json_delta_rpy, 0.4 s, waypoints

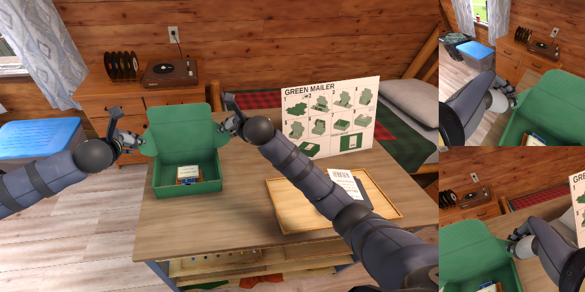R 630 -136 187, 44 56 -70, 77 -64 -2, 0, tips 14 39 124, 22 51 126, 4 54 125, -12 56 122, -29 51 110. L 628 133 186, 44 -56 -70, -77 -64 3, 0, tips 15 -40 124, 21 -53 125, 4 -53 125, -12 -53 122, -27 -50 109. Base. Head -12 46. Camera 128 -18 632, 68 -15 -72, -22 -98 0

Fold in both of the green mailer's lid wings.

{"right": {"position": {"x": -15.2, "y": 23.9, "z": -5.0}, "rotation": {"roll": 0.2, "pitch": -1.3, "yaw": -8.3}, "thumb": {"thumb_x": 2.1, "thumb_y": 11.1, "thumb_z": -3.0}, "index": {"index_x": -1.0, "index_y": -7.5, "index_z": -2.6}, "middle": {"middle_x": 0.2, "middle_y": -2.3, "middle_z": -0.6}, "ring": {"ring_x": -0.6, "ring_y": -2.3, "ring_z": -1.2}, "little": {"little_x": 4.0, "little_y": -1.0, "little_z": -1.0}}, "left": {"position": {"x": -15.2, "y": -22.2, "z": -5.0}, "rotation": {"roll": 0.2, "pitch": -1.5, "yaw": 8.5}, "thumb": {"thumb_x": 1.2, "thumb_y": -9.8, "thumb_z": -3.5}, "index": {"index_x": -0.5, "index_y": 6.2, "index_z": -2.3}, "middle": {"middle_x": 0.0, "middle_y": 2.4, "middle_z": -1.2}, "ring": {"ring_x": -0.2, "ring_y": 2.4, "ring_z": -1.4}, "little": {"little_x": 0.4, "little_y": -0.5, "little_z": -0.1}}, "base": {"forward": -0.1, "left": 0.0, "turn_left": 0.0}}
